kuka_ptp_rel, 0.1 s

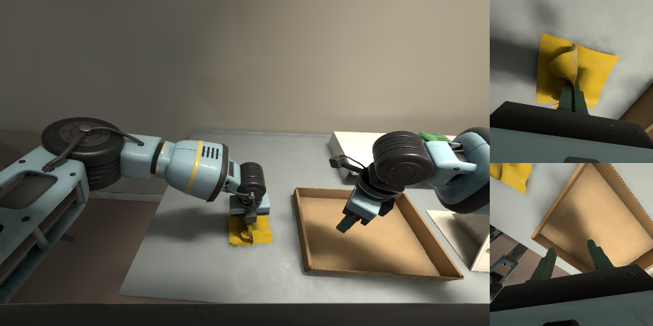R joints 111 62 -96 130 87 -86 18, 372 -259 163, 0 0 -100, 76 -64 0, 60. L joints 109 6 -115 92 -93 65 -89, 425 -14 35, 0 0 -100, 8 -100 0, 3. Torso joints 456. Base. Head 0 46. Camera 164 0 574, 70 0 -72, 0 -100 0

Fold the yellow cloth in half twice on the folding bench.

L: PTP_REL {A1 0.09, A2 0.62, A3 -0.12, A4 0.57, A5 -0.20, A6 -0.11, A7 -0.01}
L: GRIP(16.6)
